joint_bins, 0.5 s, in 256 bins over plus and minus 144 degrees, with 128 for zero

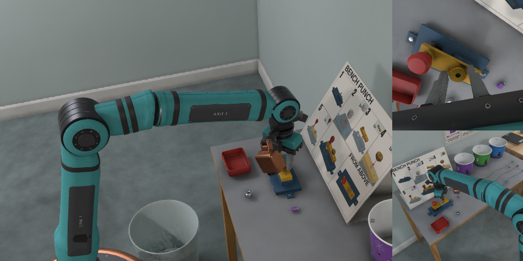R joints -31 10 96 0 74 146, 649 357 71, 1 0 -100, 91 -41 1, 36. Camera 828 -880 1228, -26 73 -63, 96 25 -11

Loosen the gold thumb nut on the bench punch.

128 128 128 128 128 118 0
